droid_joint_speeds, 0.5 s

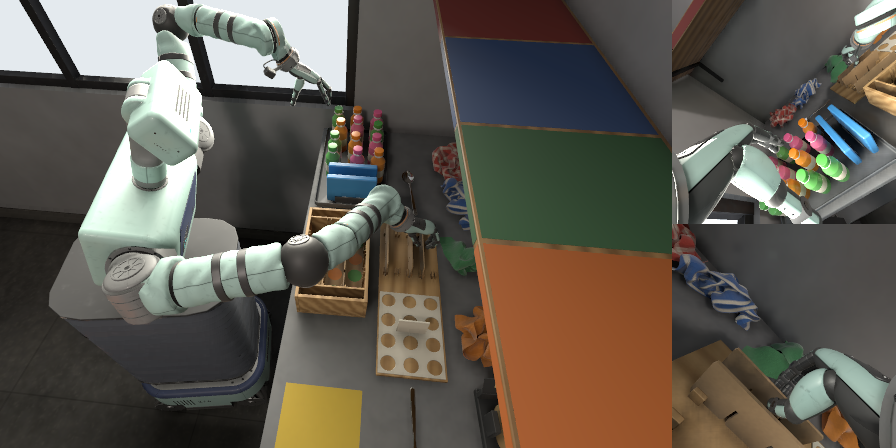R joints 117 27 -104 64 -136 68 -111, 731 -17 844, 17 -3 -98, 97 -16 18, 11, tips 13 27 104, 18 51 105, 4 51 105. L joints 53 134 -17 123 134 -66 52, 446 341 1052, 0 0 -100, -100 0 0, 81, tips 13 10 103, 18 -89 104, 3 -90 105. Torso joints 124. Base. Camera 455 -589 1645, 5 63 -77, 100 -6 1

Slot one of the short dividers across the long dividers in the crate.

[-0.01, -0.01, 0.00, -0.01, 0.00, 0.00, 0.00, 0.96, 0.000, 0.008, 0.000, 0.000, -0.010, 0.000, 0.000, -0.010, 0.000, 0.00, 0.00, 0.00, 0.00, 0.00, 0.00, 0.00, 0.00, 0.000, 0.000, 0.000, 0.000, 0.000, 0.000, 0.000, 0.000, 0.000, 0.000, 0.000, 0.000, 0.000]
